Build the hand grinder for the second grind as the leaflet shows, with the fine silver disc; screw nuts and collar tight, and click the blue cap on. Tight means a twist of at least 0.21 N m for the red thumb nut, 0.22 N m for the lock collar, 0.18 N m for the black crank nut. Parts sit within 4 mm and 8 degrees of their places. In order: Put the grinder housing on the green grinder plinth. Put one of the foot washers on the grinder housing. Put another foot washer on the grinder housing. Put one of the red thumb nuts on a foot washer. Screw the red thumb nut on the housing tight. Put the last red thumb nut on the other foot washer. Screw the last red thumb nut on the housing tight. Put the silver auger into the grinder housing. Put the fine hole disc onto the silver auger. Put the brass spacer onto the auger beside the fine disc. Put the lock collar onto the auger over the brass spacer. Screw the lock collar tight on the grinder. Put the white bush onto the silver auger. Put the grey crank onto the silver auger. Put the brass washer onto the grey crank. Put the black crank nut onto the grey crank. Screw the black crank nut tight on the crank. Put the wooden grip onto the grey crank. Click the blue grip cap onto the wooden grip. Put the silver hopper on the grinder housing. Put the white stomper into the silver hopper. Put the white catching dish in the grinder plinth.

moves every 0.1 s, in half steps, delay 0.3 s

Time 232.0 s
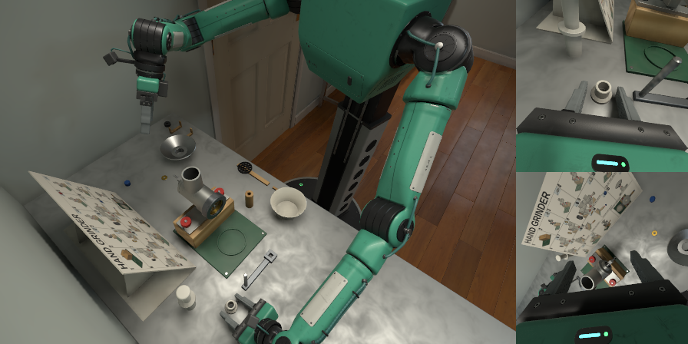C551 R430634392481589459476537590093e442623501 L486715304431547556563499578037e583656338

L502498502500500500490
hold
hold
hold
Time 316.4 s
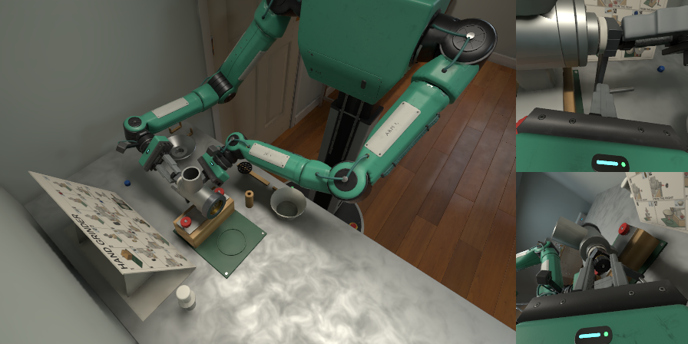C551 R442678384567522429450584479027e469669491 L448697387426547452445500584000e565651363

R506494503570524426500e485488511
R506494503570524424500
R502494502570524424500
R502496502570524424500
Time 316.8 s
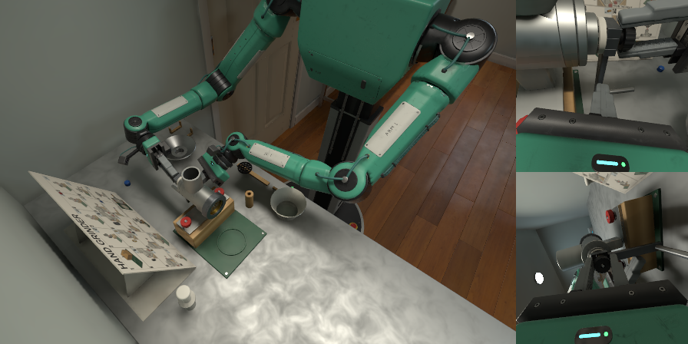C551 R442678384567523430501595532028e467668494 L448697387426547452445500584000e565651363

R502498500570524426500
R502500502572522427500 L502498498
R502500502572522427500
R502500502574524425500
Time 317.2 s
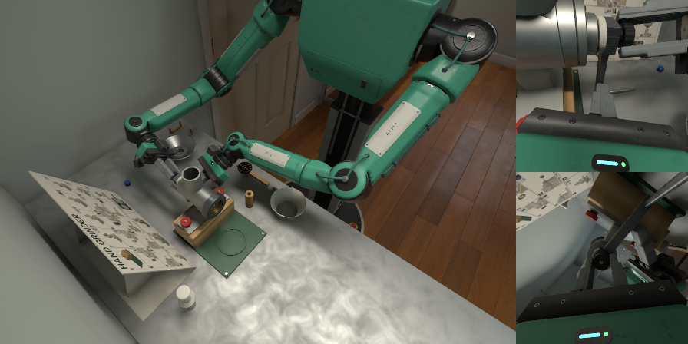C551 R442677384567522429553552567026e464666496 L448697387426547452445500584000e565651363

R502500502572524425500
R502496502570526426500e481482510
R504498502572526425500
R504498502572524425500
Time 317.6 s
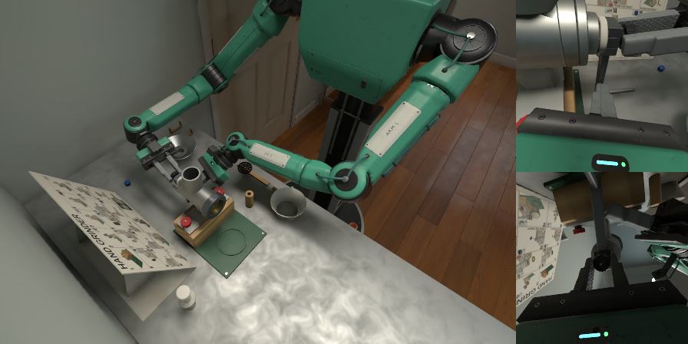C551 R442678384568522430573480565028e461663497 L448697387426547452445500584000e565651363

R504496502556518441500
R506496503529510471500
hold
hold
